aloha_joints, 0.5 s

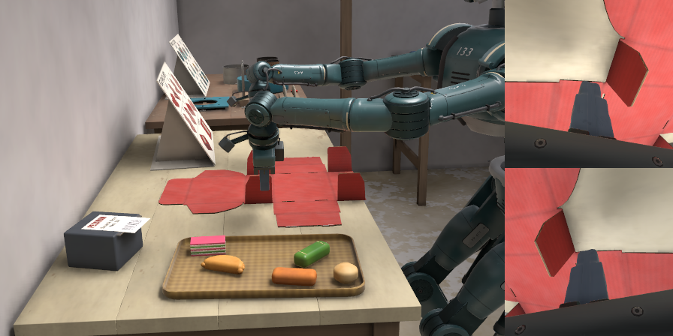R joints 76 26 -66 55 -92 88 -155, 610 -173 72, 0 35 -94, 0 -94 -35, 0. L joints 83 30 -83 57 -78 81 -155, 607 177 71, 1 -35 -94, 0 -94 35, 0. Torso joints 322. Base. Camera 604 1553 538, 2 -96 -30, -100 -1 -4
[1.457, 0.520, -1.446, 0.988, -1.370, 1.410, -2.701, 0.00, 1.329, 0.462, -1.143, 0.954, -1.608, 1.544, -2.704, 0.00, 0.322, 0.000, 0.000, 0.000]

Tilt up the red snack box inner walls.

[1.505, 0.813, -1.600, 1.464, -1.598, 1.476, -2.485, 0.01, 1.271, 0.774, -1.233, 1.465, -1.787, 1.667, -2.497, 0.00, 0.323, 0.000, 0.000, 0.000]
